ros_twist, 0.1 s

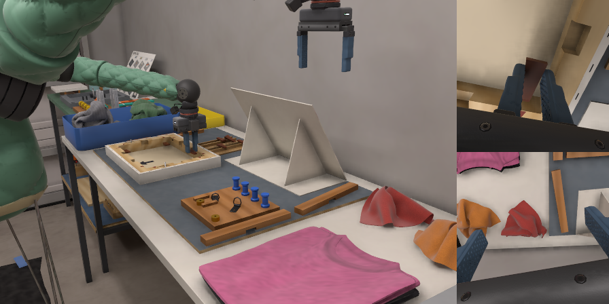R 703 -458 409, 0 0 -100, 0 100 0, 110. L 763 175 63, -1 0 -100, 99 -16 -1, 19. Base. Camera -107 -1094 530, 60 74 -30, 76 -64 -4

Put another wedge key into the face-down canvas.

right_twist: {linear: {x: 0.000, y: 0.000, z: 0.000}, angular: {x: 0.00, y: 0.00, z: 0.00}}
right_gripper: {position: 0.110}
left_twist: {linear: {x: 0.005, y: -0.008, z: -0.076}, angular: {x: 0.00, y: 0.00, z: 0.00}}
left_gripper: {position: 0.000}
cmd_vel: {linear: {x: 0.000, y: 0.000}, angular: {z: 0.00}}
